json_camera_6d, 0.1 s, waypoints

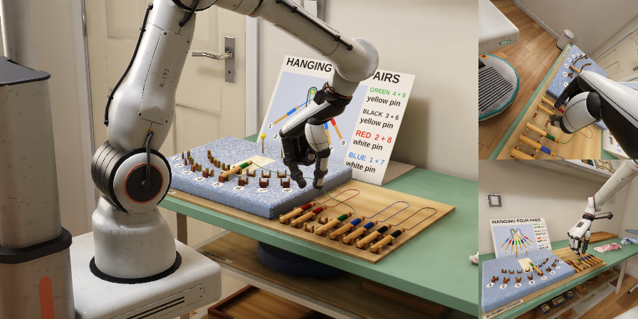R 154 45 1684, 13 97 22, -75 -5 66, 7, tips 21 46 177, 22 87 178, 9 62 106, -14 57 94, -30 55 84. Camera 713, 0 -94 -33
{"arm": {"position": [0.154, 0.045, 1.684], "rotation": [-0.645, 0.255, -0.720, -0.753, -0.050, 0.657], "gripper": 0.007, "thumb": [0.021, 0.046, 0.177], "index": [0.022, 0.087, 0.178], "middle": [0.009, 0.062, 0.106], "ring": [-0.014, 0.057, 0.094], "little": [-0.030, 0.055, 0.084]}}

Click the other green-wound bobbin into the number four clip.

{"arm": {"position": [0.188, 0.108, 1.672], "rotation": [-0.646, 0.256, -0.719, -0.747, -0.024, 0.664], "gripper": 0.007, "thumb": [0.022, 0.047, 0.176], "index": [0.023, 0.086, 0.178], "middle": [0.009, 0.062, 0.104], "ring": [-0.014, 0.058, 0.093], "little": [-0.030, 0.054, 0.083]}}
